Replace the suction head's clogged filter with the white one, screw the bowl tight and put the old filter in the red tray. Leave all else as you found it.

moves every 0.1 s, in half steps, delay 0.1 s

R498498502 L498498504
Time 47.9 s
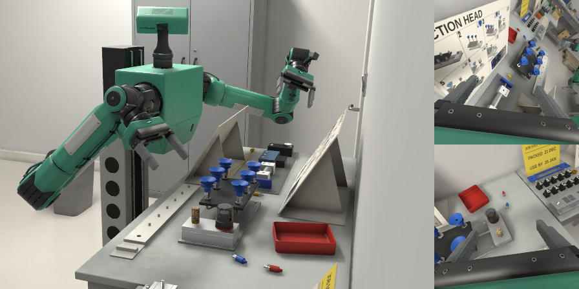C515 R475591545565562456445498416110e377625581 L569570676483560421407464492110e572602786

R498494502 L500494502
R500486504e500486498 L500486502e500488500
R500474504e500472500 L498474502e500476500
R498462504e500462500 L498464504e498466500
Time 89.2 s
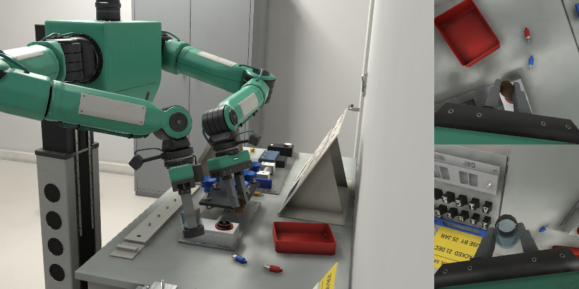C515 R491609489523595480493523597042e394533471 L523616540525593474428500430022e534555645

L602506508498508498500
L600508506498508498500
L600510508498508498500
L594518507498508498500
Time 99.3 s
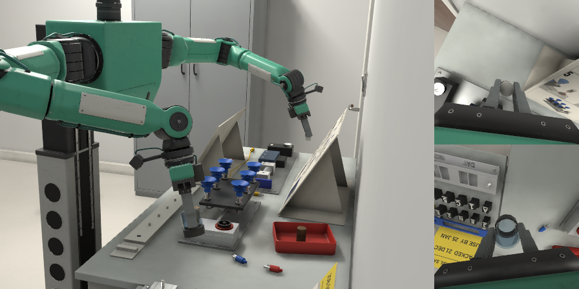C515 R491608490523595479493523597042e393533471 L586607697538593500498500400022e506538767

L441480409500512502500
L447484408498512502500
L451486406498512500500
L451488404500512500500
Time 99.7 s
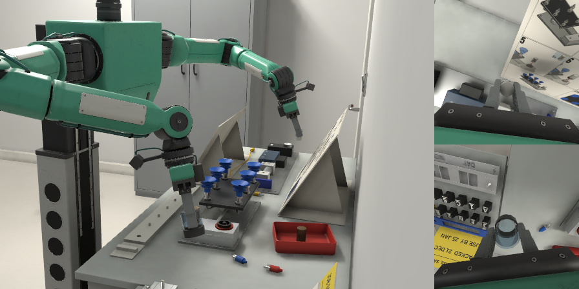C515 R491609490523595479493523597042e393533471 L575603677537593496489500401022e512539762

L454490402500512500500e552508448
L456492402500512500500e552506446
L455490404500514500500e553506438
L453490404500512500500e554506432
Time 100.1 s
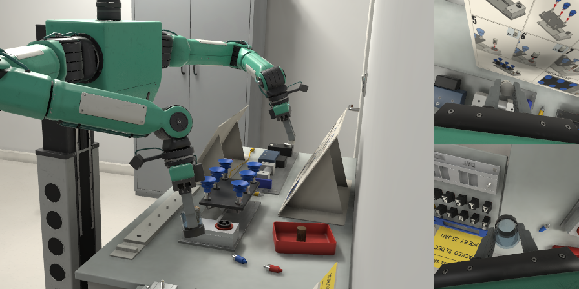C515 R491609490523595479493523597042e393533471 L565601656537593493480501402022e524540750

L453490404498512500500e552506426
L455490404498512500500
L455490404500512502500
L453488404500512500500
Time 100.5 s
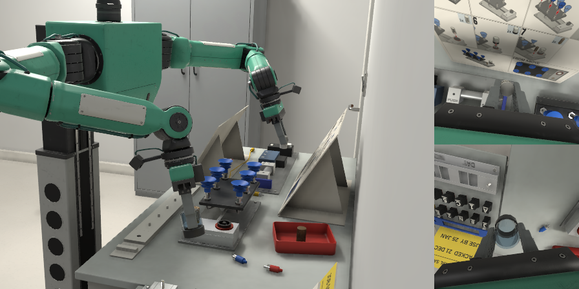C515 R491608490523595479493523597042e393533471 L556599635535593490471500404022e534542733

L453490404500512500500
L455490404498512500500e535500407
L455490404498514500500
L455490406500514500500
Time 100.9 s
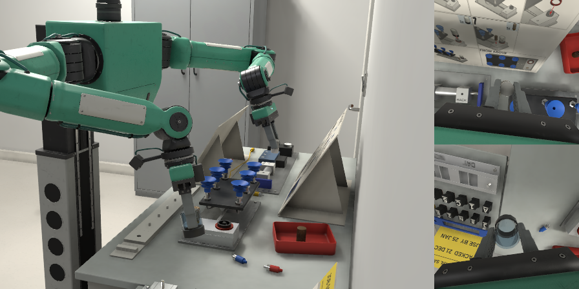C515 R491609490523595480493523597042e393533471 L546598613534593486462500407022e542543713

L453492406500512500500
L453492406498512500500
L453496406498512500500e508500400
L453500406498512500500
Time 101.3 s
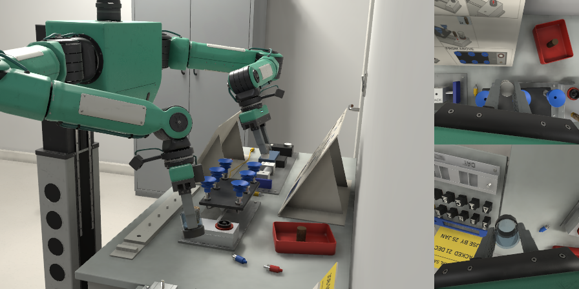C515 R491609489523595480493523597042e393533471 L536597592533593483454500411022e546544690

L453504408500512500500
L453508410500512500500
L453514410498512500500
L451522410498512500500
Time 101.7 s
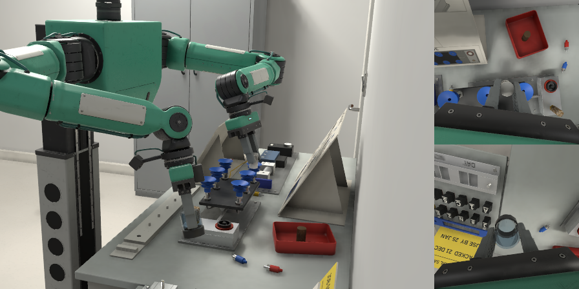C515 R491609489523595480493523597042e393533471 L526599571531593481446500416022e544546669

L451530414498514498500
L452536416498514498500
L452542420498512500500e468520421
L454548424498512500500
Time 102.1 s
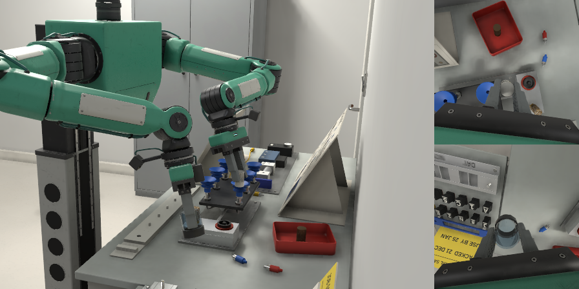C515 R491609489523595480493523597042e393533471 L516607552529593478439500421022e537550650

L459556433498512500500
L468558447498510500500
L480550470500508500500
L491536489500506500500
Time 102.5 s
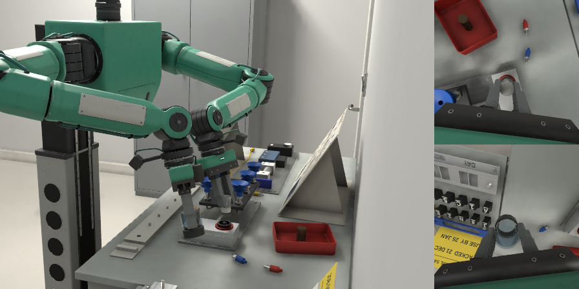C515 R491609489523595480493523597042e394533471 L509619540527593476433500426022e530557638

L498518500
hold
hold
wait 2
L500498504
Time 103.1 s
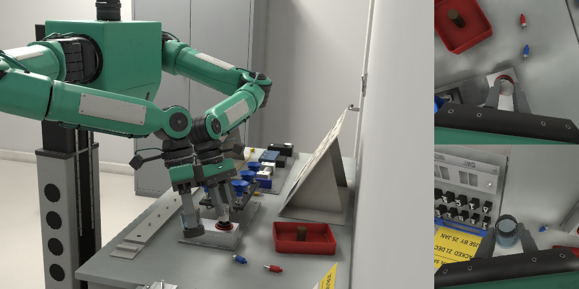C515 R491609489523595480493523597042e393533471 L508622539527593475432500427022e530558638

L502498506
hold
hold
L498498504
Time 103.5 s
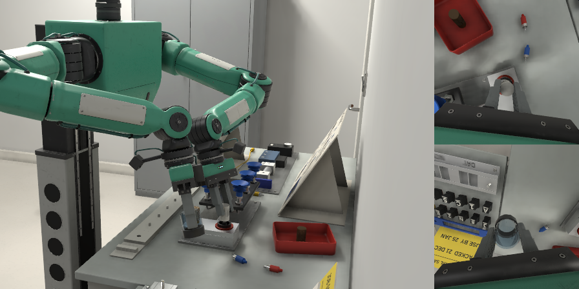C515 R491609489523595480493523597042e393533471 L509622540527593475432500427022e530558639

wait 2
L500502504
L500506504
L498510504
L498510504
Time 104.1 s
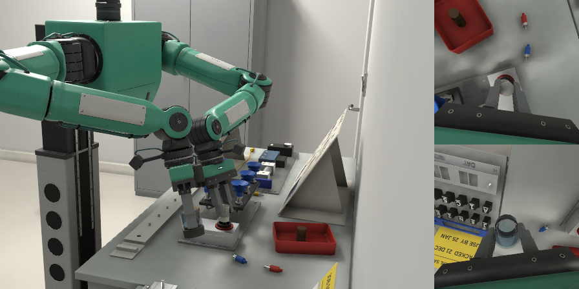C515 R491609490523595480493523597042e393533471 L509623540527593475432500427022e530559639

L500510504
L500508504
L498510504
L498510504
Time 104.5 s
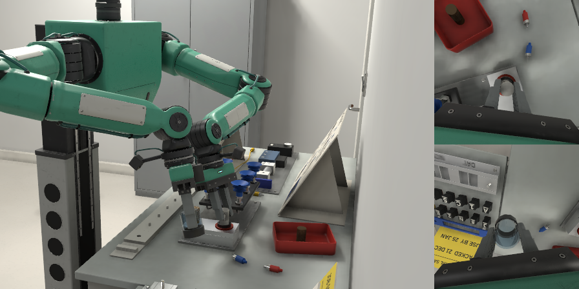C515 R491609490523595480493523597042e393533471 L509625540527593475432500427022e530560639

L498508504
L498504502
hold
hold
